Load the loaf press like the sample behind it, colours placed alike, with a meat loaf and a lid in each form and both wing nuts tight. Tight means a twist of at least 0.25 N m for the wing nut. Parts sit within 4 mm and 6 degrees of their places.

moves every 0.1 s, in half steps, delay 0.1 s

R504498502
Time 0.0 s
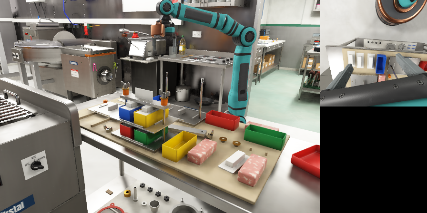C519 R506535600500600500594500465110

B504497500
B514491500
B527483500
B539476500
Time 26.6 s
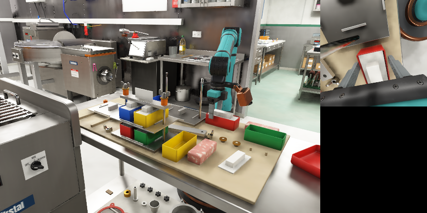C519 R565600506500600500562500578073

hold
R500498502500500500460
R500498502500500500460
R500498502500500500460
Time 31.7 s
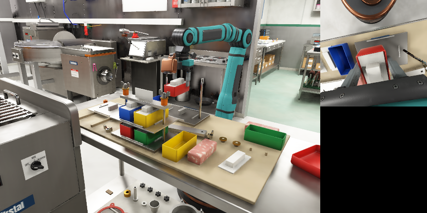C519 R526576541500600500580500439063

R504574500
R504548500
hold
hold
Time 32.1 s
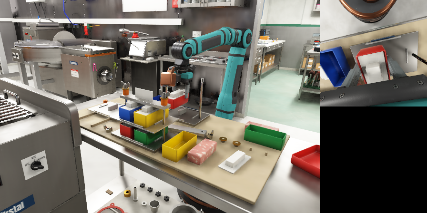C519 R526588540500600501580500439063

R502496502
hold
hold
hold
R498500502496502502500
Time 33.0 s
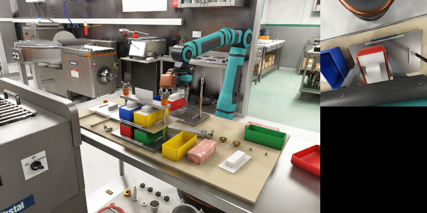C519 R525592541498600497579500439063

R504528502
R504516504
R506508506500500502500
R504502504504500498500
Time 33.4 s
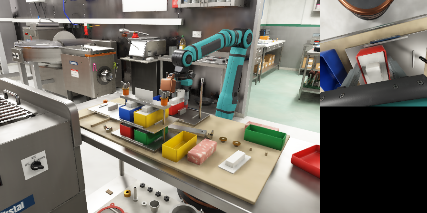C519 R526596541498600497579500439063

R502500500508500494500
R500502500
R500502500
R500500500
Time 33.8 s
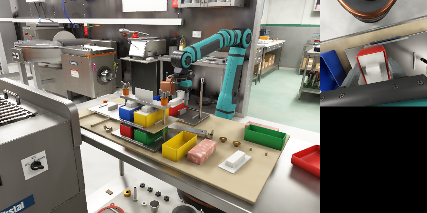C519 R526597541501600500579500439063

R500500500
hold
hold
R502496502
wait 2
R500496502498500500500
R500498502500500500514
R500498500500500500506
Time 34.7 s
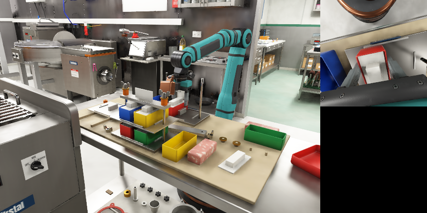C519 R526597541501600500579499439063

R502498500
hold
hold
hold
R500468504502500500500
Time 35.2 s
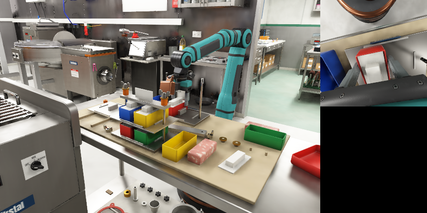C519 R526597541501600500579500439069

R500436504
R500412504
R502410502
R502410500
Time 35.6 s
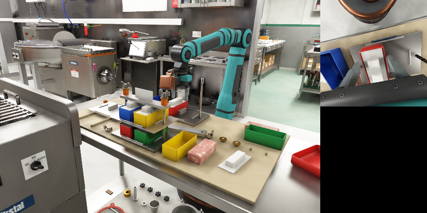C519 R526586541501600501579500439069

R506408498500498500500
R522404487500488500500
R543402471500476500500
R559412456500466500500
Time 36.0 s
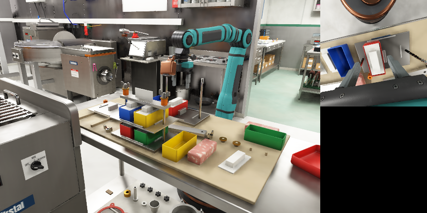C519 R527571540500600501580500441069

R570426446500460498500
R574440442500458498500
R576444442498456498486
R578444442498456498500
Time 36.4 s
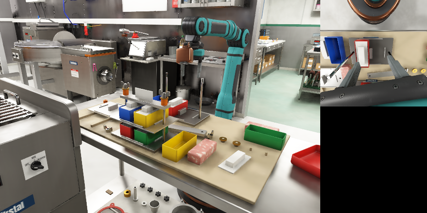C519 R540556529500600501594500465068

R578446444498456498500
R578456442498458498500
R578472442498458498500
R578494440500458498500
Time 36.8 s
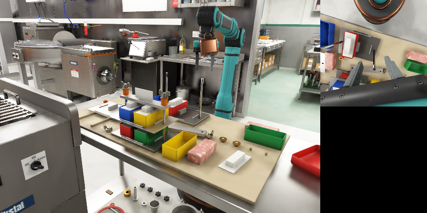C519 R555546519500600501600500492055

R578514442500456498500
R578540442500456498500
R578560442498456498500
R578572440498456498500
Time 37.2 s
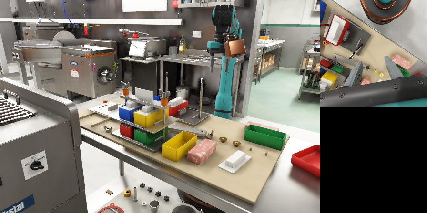C519 R569550508500600501598500520055

R576578442498458498500
R578578444498458500500
R580578444498458500500
R580576442498456498500
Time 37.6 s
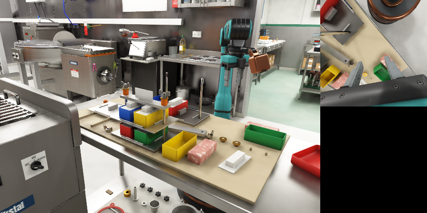C519 R583564497499600501589500546055

R578576440498456498500
R576580442500458498500
R574586446500460498500
R561598456498466498500
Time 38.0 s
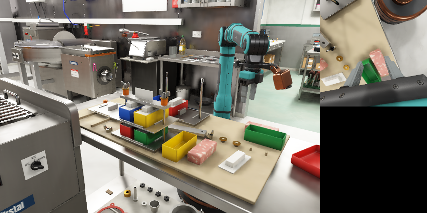C519 R596576488499600500575500566055

R549604468498472498500
R529574483
R512536494
hold
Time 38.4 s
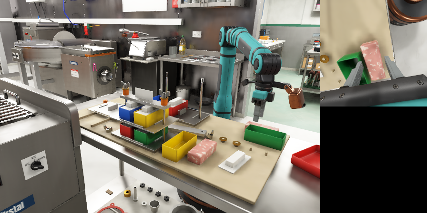C519 R605594480500600500562500579055

hold
hold
R498510502
R498520502500498500500
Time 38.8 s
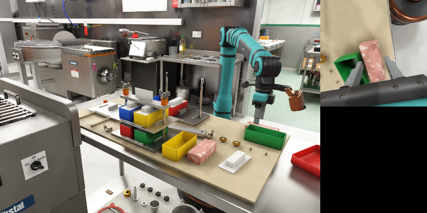C519 R605595481500600500562500579055

R498520502
R498512502
hold
hold
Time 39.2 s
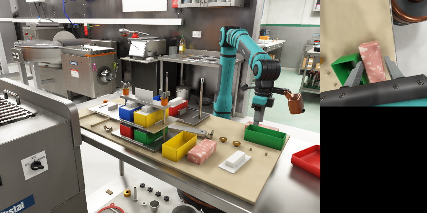C519 R605598480500600500561500579055

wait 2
R500502502
R500506502
R502510502
R502510502
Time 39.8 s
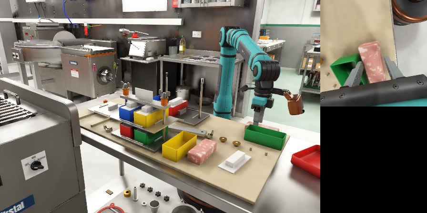C519 R605599481500600500561500579055

R500498502
hold
hold
hold
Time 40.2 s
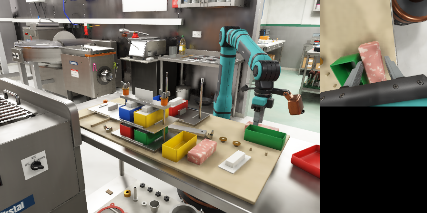C519 R605599481500600500561500579055

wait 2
R500482502
R500470502
R500470502
hold
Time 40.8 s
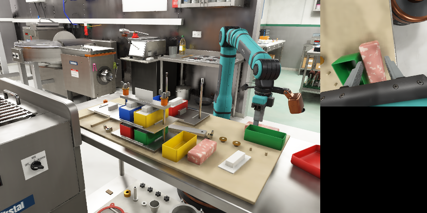C519 R605596481500600500561500579055

hold
hold
R498508502
R498518502498502502500
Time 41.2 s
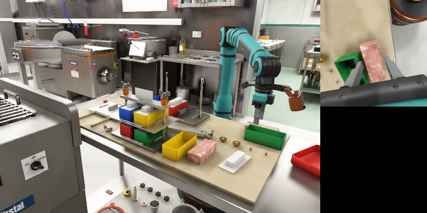C519 R605595481500600500561500579055

R498518502
hold
R500502502
hold
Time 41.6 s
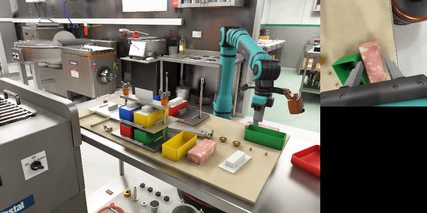C519 R605598480499600499562501579055

hold
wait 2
R500500502
R500506504
R500508504
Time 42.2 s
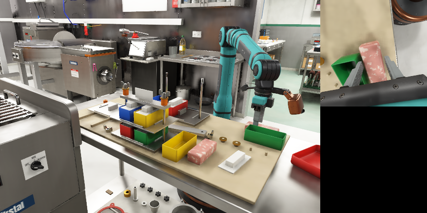C519 R605599480499600499562501579055

R500510502
R498512502
R500498502
hold
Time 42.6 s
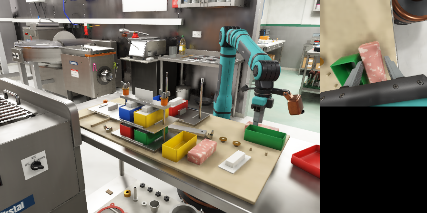C519 R605599481499600499562502579055

hold
hold
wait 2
R500482502
R498466504
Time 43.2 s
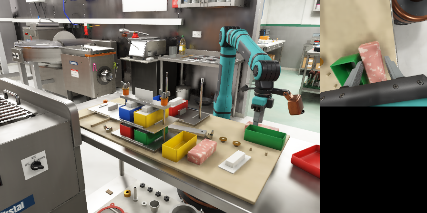C519 R605599481499600499562501579055

R498468504
hold
hold
R500498500
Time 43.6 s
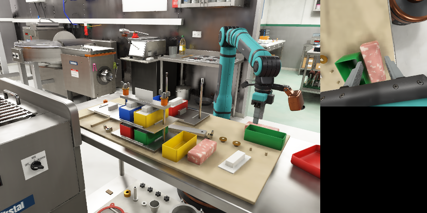C519 R605595481499600499562501579055

hold
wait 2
R500488502
R500478498
R497460476500500498500
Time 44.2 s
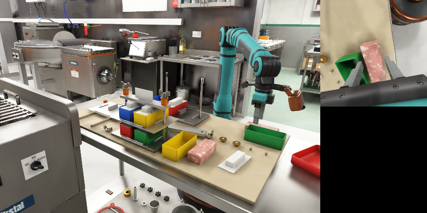C519 R605594481499600499562501579055

R492452448
R489464420502500498500
R487488406
R489520406
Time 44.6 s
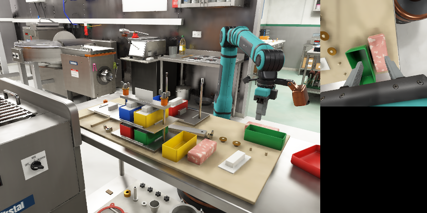C519 R603587470501600500562500579055

R491540420
R494534452
R497516480
hold
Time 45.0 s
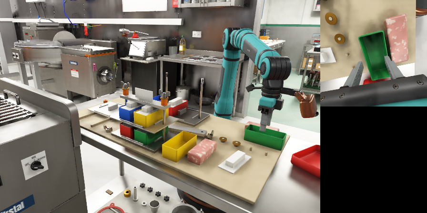C519 R602593456501600501562499579055

R500496504500498500460
R500498502500498500460
R500498502500500500460
R500498502500500500470
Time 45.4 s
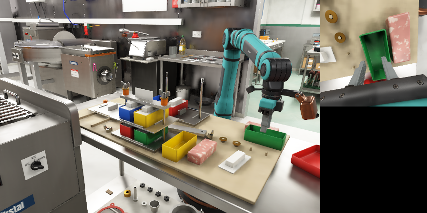C519 R602593456501600501561499579019

hold
hold
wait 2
R498500502
R500504502
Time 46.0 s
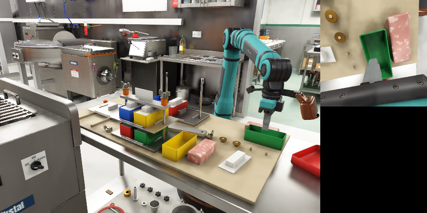C519 R602593456500600501561499579000

R500508504
R500510504
R498512504
R498512502
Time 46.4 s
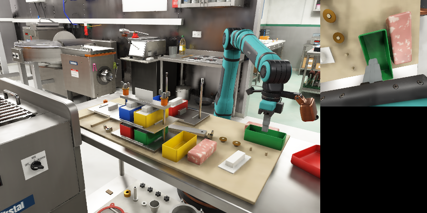C519 R602595457500600501561499579000

R498512502
R498510502
R498510502
R500510502
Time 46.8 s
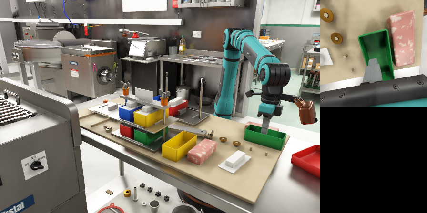C519 R602598457500600501561499579000

R500512502
R500512502
R498512502
R498510502
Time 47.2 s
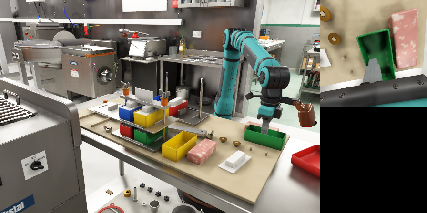C519 R602600456500600501561499579000

R500510502
R498506500
R494504496
R492500494
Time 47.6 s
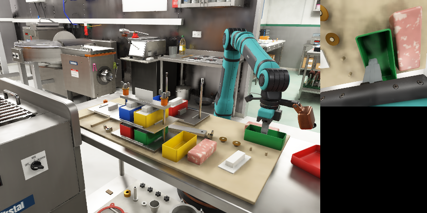C519 R602602456500600501561499579000

R490498492
R490496492
R490498492
R490498492
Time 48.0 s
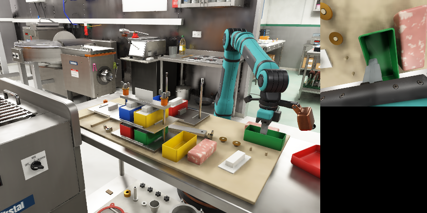C519 R600602454501600501561499579000

R492498492
R492498494
hold
hold
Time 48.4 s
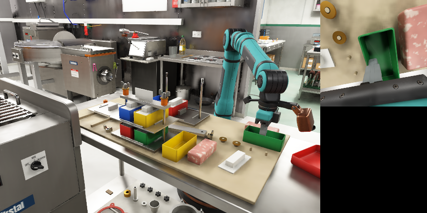C519 R599603453501600501561499579000

hold
R500456504
R502424508
R502428510
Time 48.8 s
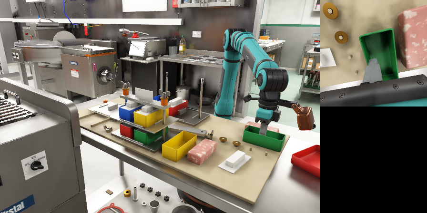C519 R599596453500600501561499579000

R500464506
hold
hold
hold
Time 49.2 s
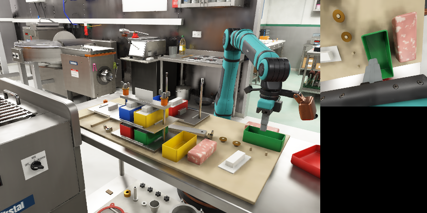C519 R599592453501600501561499579000

R507474538498500500540
R514456572498500500540
R521458609498500500540
R522486617500500500528
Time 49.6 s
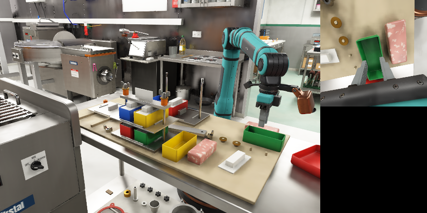C519 R601587464500600500561500579051

R521528605
R515552585
R508546550
R503522524
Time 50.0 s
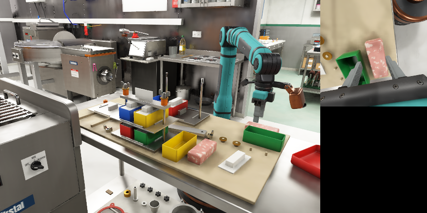C519 R604593479500600500561500579060

hold
hold
R500496502
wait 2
R502510500
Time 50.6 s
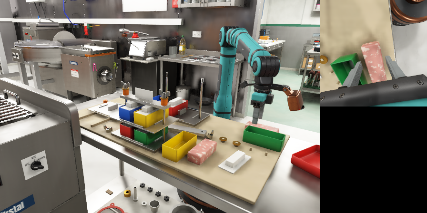C519 R604594481500600500561499579060

R504524498498502500500
R502536496
R500536498
R500524500
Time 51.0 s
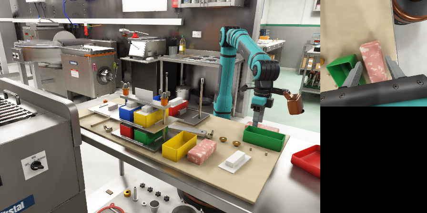C519 R604600480500600500562500579060

R500510502
hold
R500498502500500500460
R500498502500500500460
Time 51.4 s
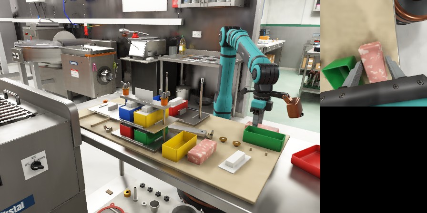C519 R604602480500600500562500579057

R500498502500500500460
R500498502500500500490
R500498502500500500490
R500498502500500500490
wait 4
R500466502
R500434500
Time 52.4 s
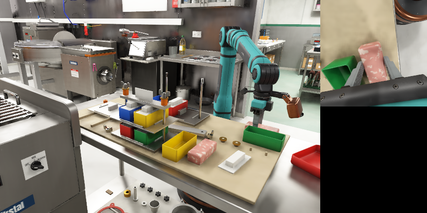C519 R605601480500600500562500579052

R502408500
R500406496
R489416472
R476430443
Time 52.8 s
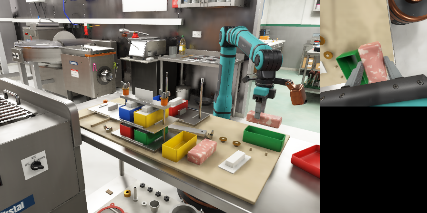C519 R604584478500600499562500579052

R465456417
R461482407
R461512409
R465530419
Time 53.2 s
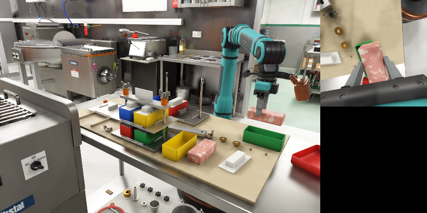C519 R598580462500600500562500579052

R476526449
R489512480
hold
hold
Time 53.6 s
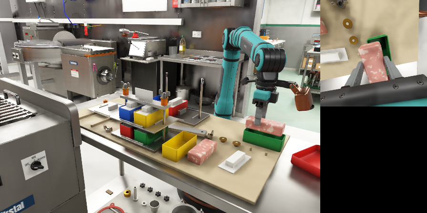C519 R595584455500600500562500579052

hold
R511506516
R523514533500498498500
R521516533
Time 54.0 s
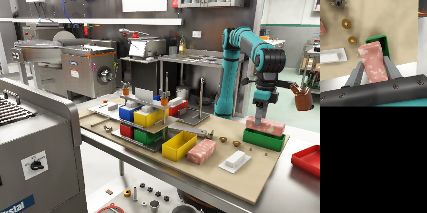C519 R596586457500600500562500579052

R511518518
R502524504
R500530502
R500532502
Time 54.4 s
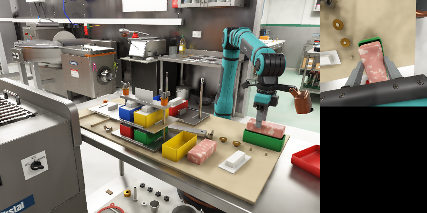C519 R598591459501600500561499579052

R500532504
R498522504
R498508504
hold
